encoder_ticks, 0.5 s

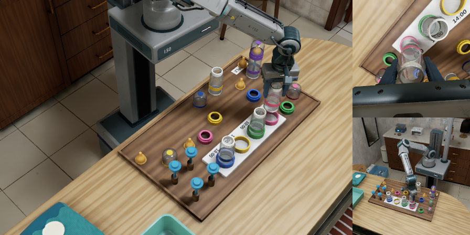R joints -146 -56 -119 97 -55 62 79, 595 47 162, -1 0 -100, -56 -83 0, 51. Torso joints 586. Base. Camera 1181 -906 1260, -49 43 -76, 65 76 1
388,1407,690,3151,1423,2755,2946,51,586,0,0,2048

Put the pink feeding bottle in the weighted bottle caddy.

363,1368,656,3147,1385,2718,2968,40,586,0,0,2048
